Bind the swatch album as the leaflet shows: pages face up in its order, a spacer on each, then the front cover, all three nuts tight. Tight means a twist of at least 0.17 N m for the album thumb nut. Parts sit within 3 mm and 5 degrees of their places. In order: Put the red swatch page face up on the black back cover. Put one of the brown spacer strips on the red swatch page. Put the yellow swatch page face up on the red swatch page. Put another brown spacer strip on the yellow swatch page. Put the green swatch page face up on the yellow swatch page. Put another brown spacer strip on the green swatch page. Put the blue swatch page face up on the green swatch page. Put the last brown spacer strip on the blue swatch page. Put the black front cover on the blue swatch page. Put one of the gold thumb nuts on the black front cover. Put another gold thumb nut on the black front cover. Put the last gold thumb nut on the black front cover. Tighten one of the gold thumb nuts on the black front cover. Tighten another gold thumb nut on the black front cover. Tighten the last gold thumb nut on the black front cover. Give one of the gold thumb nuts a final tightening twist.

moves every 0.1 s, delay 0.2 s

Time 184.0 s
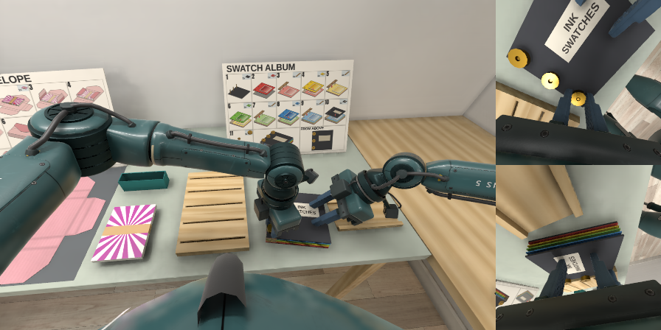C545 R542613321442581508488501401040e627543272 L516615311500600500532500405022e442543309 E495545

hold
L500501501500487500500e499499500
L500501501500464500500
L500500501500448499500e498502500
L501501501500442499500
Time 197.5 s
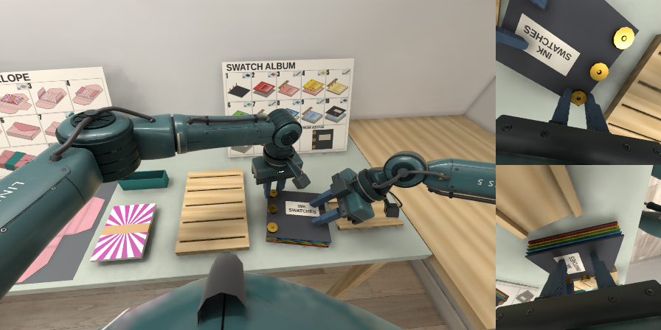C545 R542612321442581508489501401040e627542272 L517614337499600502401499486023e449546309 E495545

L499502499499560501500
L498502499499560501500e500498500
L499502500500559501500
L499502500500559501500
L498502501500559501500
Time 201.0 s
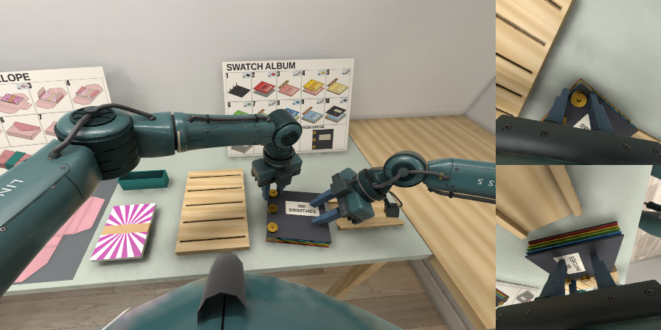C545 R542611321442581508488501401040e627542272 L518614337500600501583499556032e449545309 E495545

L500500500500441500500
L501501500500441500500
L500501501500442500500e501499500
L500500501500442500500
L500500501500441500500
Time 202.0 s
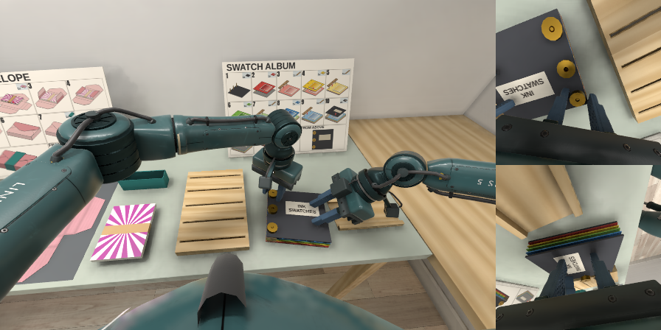C545 R542612321442581508488501401040e627542272 L517614337499600502414498551032e449546309 E495545

L501500501500441499500
L500501500500441500500
L500501500500441500500e501501500
L500500500500442500500
L500500501500441500500
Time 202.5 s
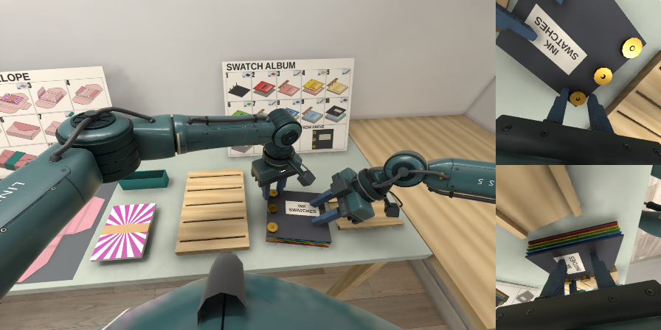C545 R542611321442581508488501401040e627542272 L517614336498600500419499441032e449546309 E495545

L501501501500445500468e499501499
L501501500501465500500
L500500500501486500500
hold
L500500501500504500500
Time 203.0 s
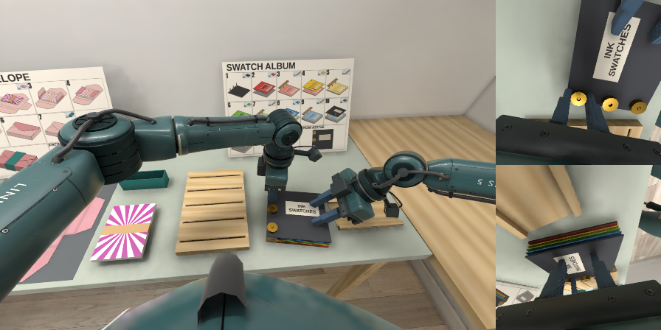C545 R542612321442581508488501401040e627542272 L518614336498600500488500401023e449547309 E495545

L500500500500524500500
L500500500499545500500
L500500500499557500500e499498500
L500500500499558500500
L499500500499559501500
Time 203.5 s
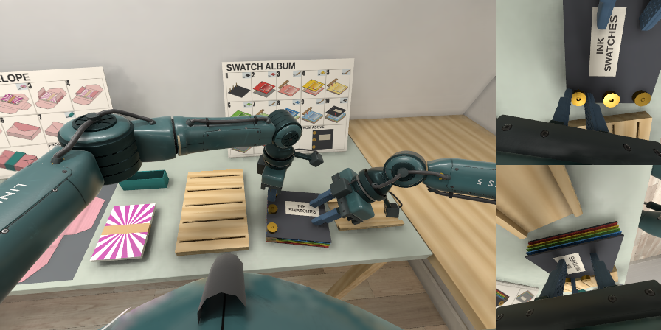C545 R542612321442581508488501401040e627542272 L517614336499600500459500409022e449547309 E495545

L499500500499559501500e500497500
L499500500499559501500
L499500500500559501500
L499500500500560501500e500497500
L499500500500559501500
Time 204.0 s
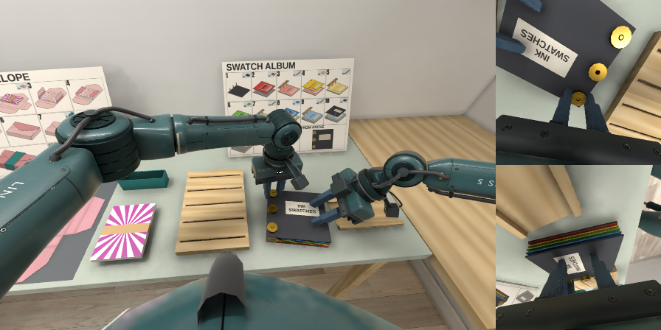C545 R541611321442581507488501401040e627542272 L517614336499600501400499500022e449546309 E495545

L499500500500560501500
L499500500500559501500
L499500500500559501500e502497501
L499500500500559501500
L499500501500560501500
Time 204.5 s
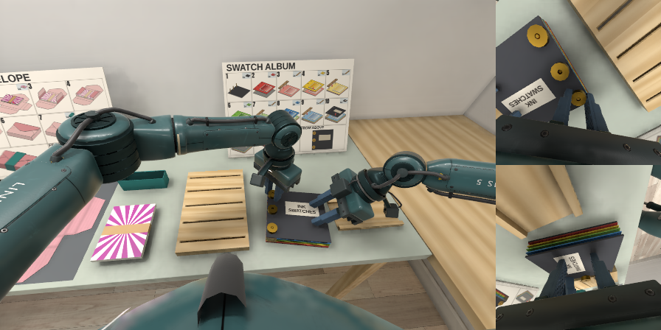C545 R541612321442581507488501401040e627542272 L517614337500600502443499582022e449546309 E495545

L499500501500560501500e500497500
L499500501500559501500
L499500501500559501500
L499500501500559500500
L499501501500559500500e499498500
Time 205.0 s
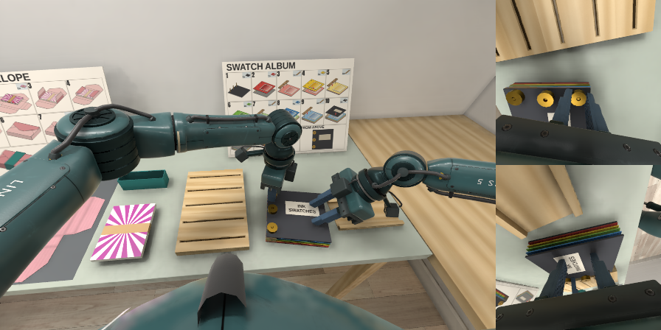C545 R541611321442581507488501401040e627542272 L518614337501600500543499590022e449545309 E495545

L500501501500559500500
L500501501500560500500
L500501501500560500500e502498501
L500501501500559500500
L500501501500558500500
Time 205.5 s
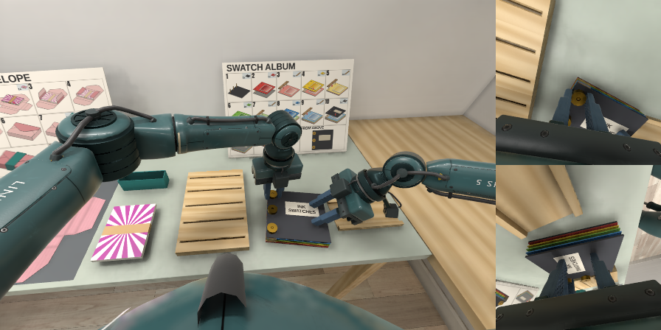C545 R542612321442581507488501401040e627543272 L518615337500600499600500496022e449545309 E495545

L500501501500555500500
L500500501500536500500
L500500501500515500500
hold
hold
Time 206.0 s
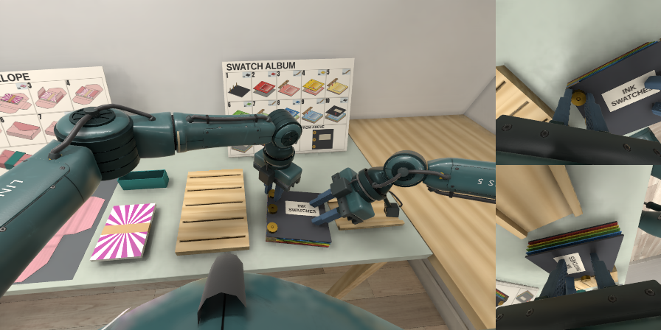C545 R542611321442581507488501401040e627542272 L518614336500600499565500424022e449545309 E495545

L501500501500500500514
L501500501500500500510
hold
L500501500
L500501500500496500500e500497500
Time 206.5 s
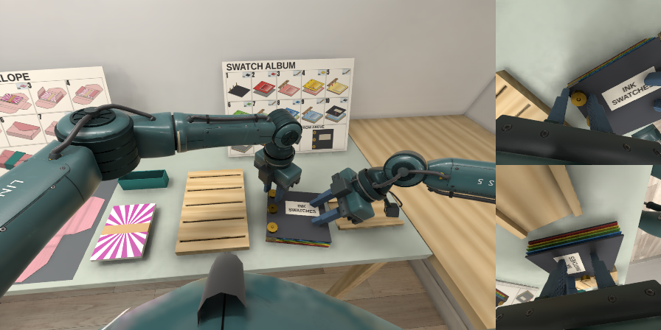C545 R542611321442581507488501401040e627542272 L518614336500600499563500422032e449545309 E495545

L500501500500476500500e500498500
L500500500500455500500
L500500500500443500500e500501500
L500500501500442500500
L501501500500441500500e501498500
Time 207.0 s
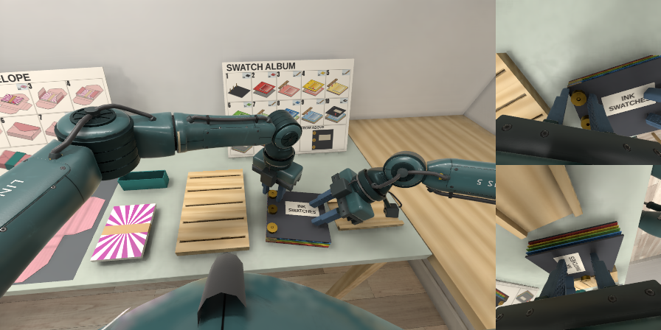C545 R542612321442581507488501401040e627542272 L518614336500600499589500455032e449545309 E495545

L501501500500441500500
L500500501500441500500
L500500501500441500500
L500500501500441500500e500499500
L500501500501441500500
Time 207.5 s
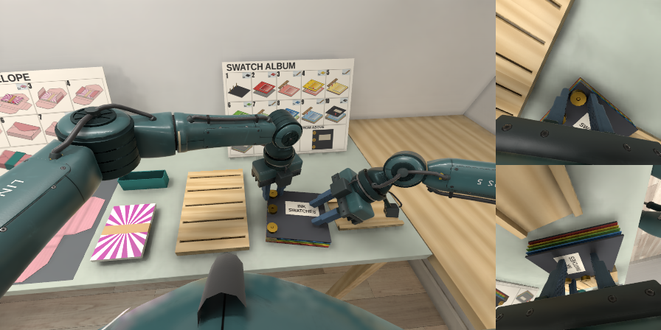C545 R542612321442581507488501401040e627542272 L518614337501600500588499547032e449545309 E495545

L500500501501442500500
L500500500500441500500e500500500
L499500501500441500500
L500501500500441500500
L500501500500441499500e499501500
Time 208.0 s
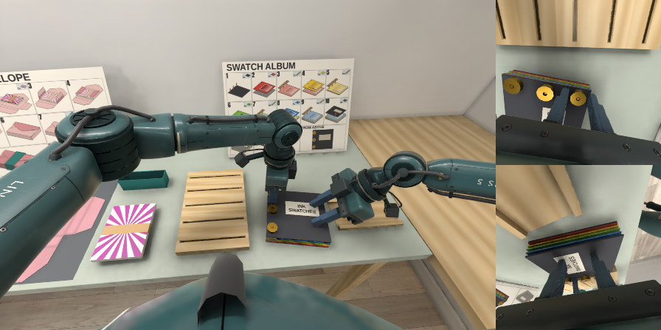C545 R542611321442581507488501401040e627542272 L517614337500600501502499600032e449545309 E495545

L500501500500442500500
L500501501500441500500
L501501500500441500500e501499500
L500500501501442499500
L500500501501441500500
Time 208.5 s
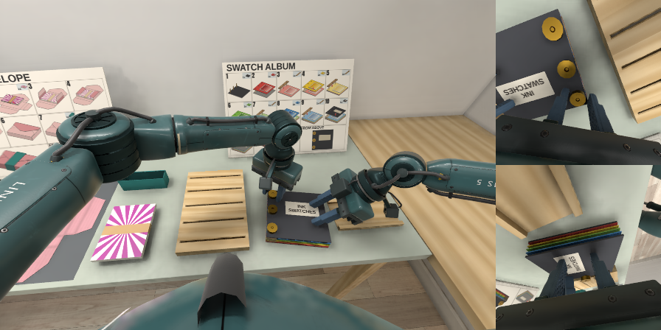C545 R542612321442581508488501401040e627542272 L517615337499600501414498551032e449547309 E495545

L500501500500441500500
L501501500500440499500e500501500
L501500501500441499500
L500500501500442500500
L501500500500441500500e501500500
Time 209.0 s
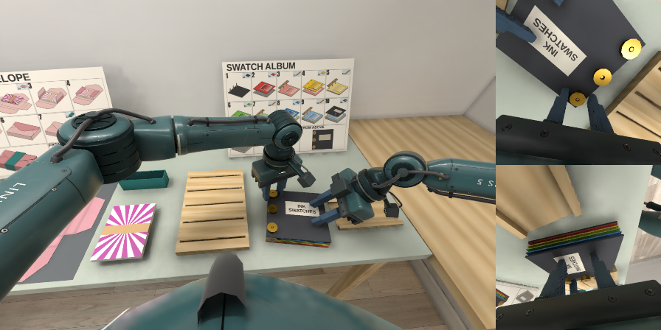C545 R542612321442581508488501401040e627542272 L517614336499600501419499441032e449546309 E495545

L501500500500445500468
L500500500500465500500
L500500500500485500500
hold
L500501500500504500500
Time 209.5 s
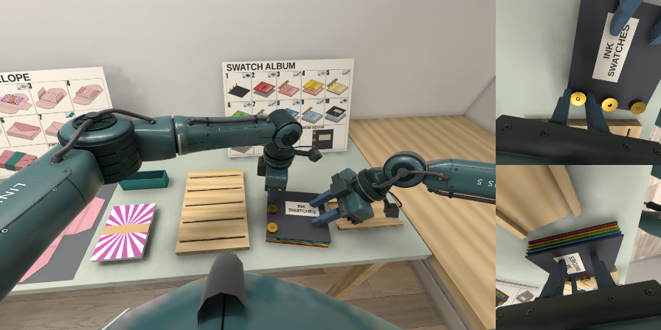C545 R542612321442581507488501401040e627542272 L518614336499600500490499401023e449547309 E495545

L500501500500524500500
L500501500500546500500
L500501500500557500500e498498500
L499501500500558500500
L499501500500558500500
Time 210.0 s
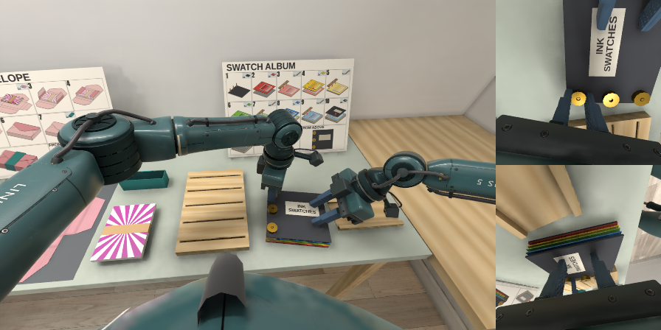C545 R542612321442581507488501401040e627542272 L517614336499600500459499409022e449547309 E495545

L499501500500559501500e502497501
L500501500500559501500
L500501501499559501500
L500501501499559501500e500498499
L500501501500558501500
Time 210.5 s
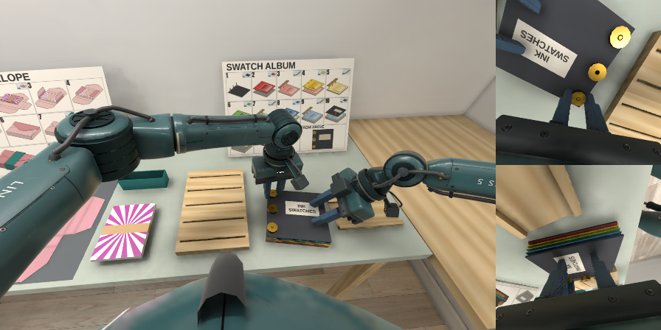C545 R542611321442581507488501401040e627542272 L517614336499600501400499502022e449546309 E495545

L500501501500559501500
L500501501500559501500e501500500
L500501501500559501500
L500501501500558501500e501497500
L500501500500559501500
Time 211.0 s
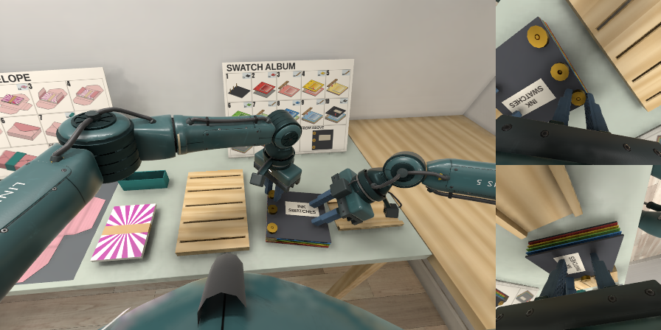C545 R542612321442581508488501401040e627542272 L517614337500600501452499588022e449546309 E495545

L500501500500559501500
L500501501500559500500e499499500
L500501501500560500500
L500501501500559501500
L500501500500559501500e500497500
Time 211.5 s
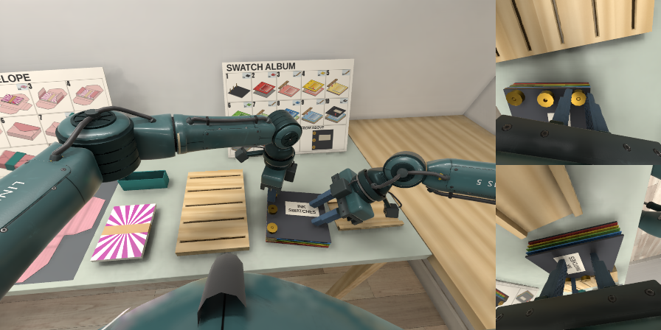C545 R542612321442581507488501401040e627542272 L518614337501600501552499585022e449545309 E495545

L500501501500559501500
L500501501500559501500
L500501501499559501500
L500501501499559501500e500498499
L500501501500559501500
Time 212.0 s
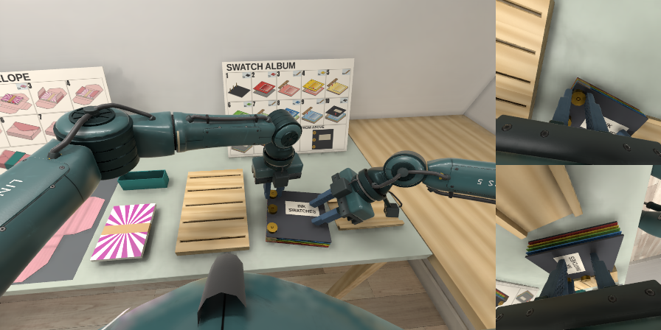C545 R542611321442581508488501401040e627542272 L518614337501600500600499506022e449545309 E495545

L500501501500555500500
L500501501500535500500
hold
hold
L500501501500500500500
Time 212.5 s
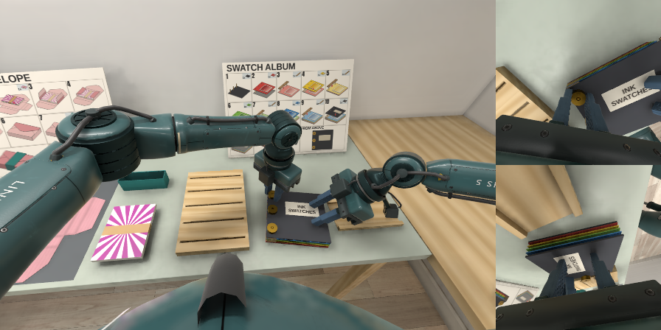C545 R542612321442581508488501401040e627542272 L518615336500600499565500424022e449546309 E495545

hold
L500501501500500500515
L500501501500500500510
hold
hold
L500501500500496500500
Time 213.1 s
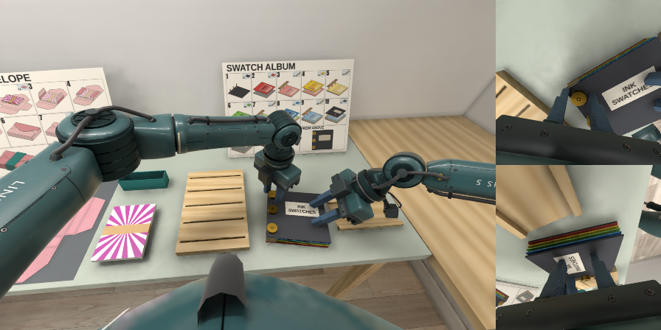C545 R542612321442581508488501401040e627542272 L518615336500600499563500422032e449546309 E495545

L500501500500477500500e502497501
L500501500500455500500
L501500501500443500500
L501500501500441500500
L501500500500441500500e501499500
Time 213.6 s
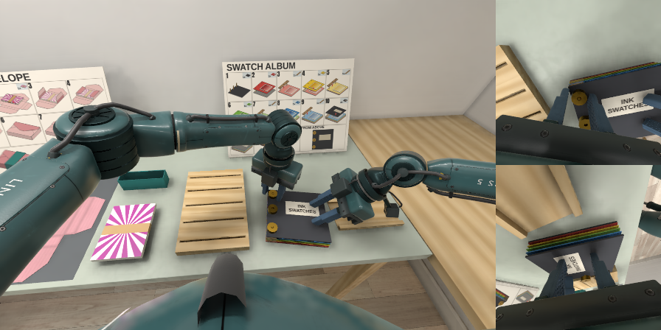C545 R542611321442581508488501401040e627542272 L518614336500600499589500455032e449544309 E495545

L501501500500442500500
L501500500500441500500
L500501500500440500500e500501500
L500500500501440500500
L500500501501441500500
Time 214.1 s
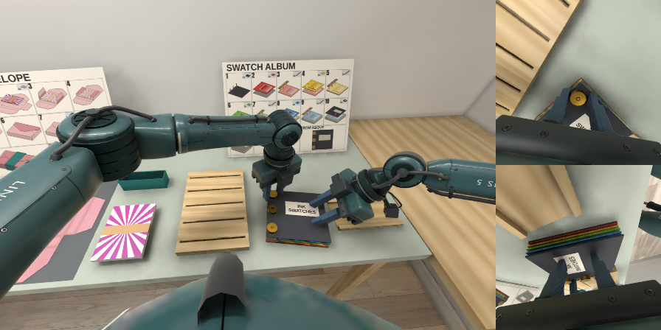C545 R542612321442581508488501401040e627542272 L518614337501600500583499555032e449546309 E495545

L500501501500441500500e501500500
L499501501500441500500
L500500500500442500500
L500501500500442499500e498501500
L500501501500441499500
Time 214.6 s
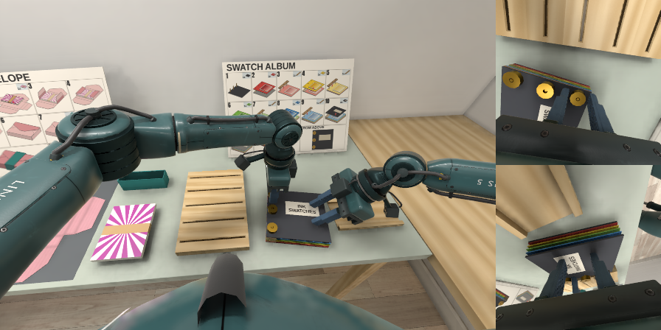C545 R542612321442581508488501401040e627542272 L517614337500600502492498600032e449545309 E495545

L501500501500441500500
L501500500500441500500e501500500
L500500500500442500500
L499500501500442500500e499498500
L500500501500441500500
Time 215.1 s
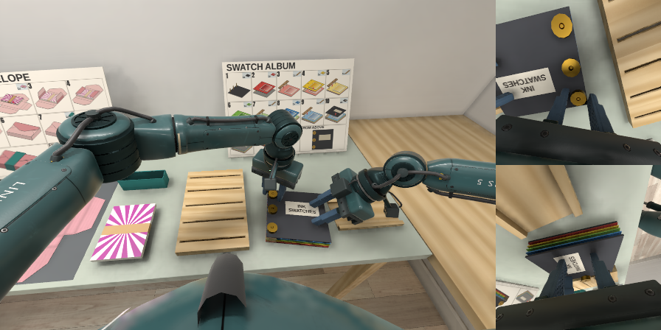C545 R542612321442581508488501401040e627542272 L517614337499600501405499532032e449546309 E495545

L501500500501441500500
L501501500500441500500e498501499
L500500501500441499500
L500500501500441499500
L500500500500441500500e500501500
